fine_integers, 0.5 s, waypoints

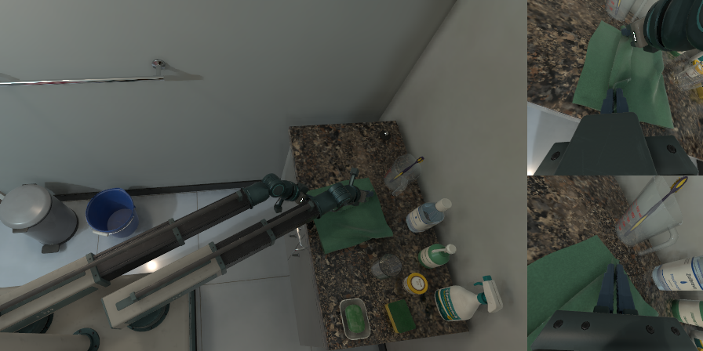R 375 -997 911, 23 -74 -63, -59 -62 52, 4. L 355 -789 912, -8 -78 -62, -82 -31 48, 4. Camera -75 -443 2075, 43 -12 -90, -12 -99 7
37459,-99739,91071,22396,-6208,6014,408,35485,-78901,91224,19990,-11004,4344,425

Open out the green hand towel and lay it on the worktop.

37577,-99710,90848,22513,-6226,5857,0,35529,-78950,90997,20174,-10878,4312,0
